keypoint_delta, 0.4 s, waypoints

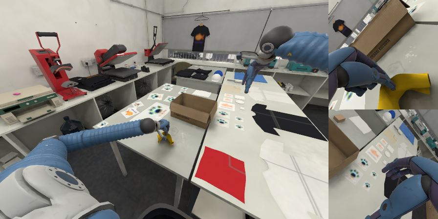R 437 220 560, 0 100 0, 49 0 87, 116, tips 15 -27 139, 23 111 142, 6 111 142, -11 112 137. L 11 567 564, 17 96 24, -55 29 -78, 0, tips 17 -36 144, 15 -49 144, 7 -35 71, -9 -36 58. Camera 649, 0 54 84, 100 1 0

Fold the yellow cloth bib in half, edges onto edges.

R500500500 L540515555459505441460517442t501467493i506532481m500500496r500500500
